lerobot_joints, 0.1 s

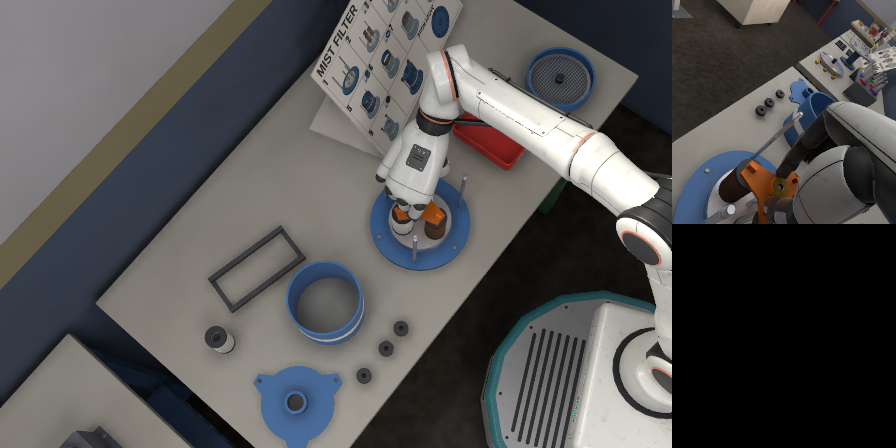R joints 31 26 84 3 103 -149, 574 -170 992, 1 0 -100, 20 98 1, 13, tips 22 42 177, 22 88 179, 10 64 89, -14 61 80, -31 59 72. Torso joints 461. Camera 474 298 2308, 18 -27 -95, -95 -29 -9
{"j1.pos": 31.3, "j2.pos": 25.7, "j3.pos": 83.8, "j4.pos": 3.2, "j5.pos": 102.8, "j6.pos": -149.5, "grip.pos": 9, "thumb_x.pos": 21.7, "thumb_y.pos": 42.0, "thumb_z.pos": 176.9, "index_x.pos": 22.2, "index_y.pos": 88.2, "index_z.pos": 178.6, "middle_x.pos": 9.6, "middle_y.pos": 63.8, "middle_z.pos": 88.9, "ring_x.pos": -14.2, "ring_y.pos": 61.3, "ring_z.pos": 79.5, "little_x.pos": -31.3, "little_y.pos": 59.1, "little_z.pos": 71.9, "t1.pos": 460.7}

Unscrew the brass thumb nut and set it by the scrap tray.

{"j1.pos": 31.3, "j2.pos": 25.6, "j3.pos": 83.9, "j4.pos": 3.2, "j5.pos": 102.9, "j6.pos": -149.5, "grip.pos": 13, "thumb_x.pos": 21.7, "thumb_y.pos": 38.5, "thumb_z.pos": 176.9, "index_x.pos": 21.3, "index_y.pos": 92.9, "index_z.pos": 178.6, "middle_x.pos": 9.7, "middle_y.pos": 63.3, "middle_z.pos": 91.3, "ring_x.pos": -14.2, "ring_y.pos": 60.8, "ring_z.pos": 83.0, "little_x.pos": -31.3, "little_y.pos": 58.1, "little_z.pos": 73.9, "t1.pos": 460.7}
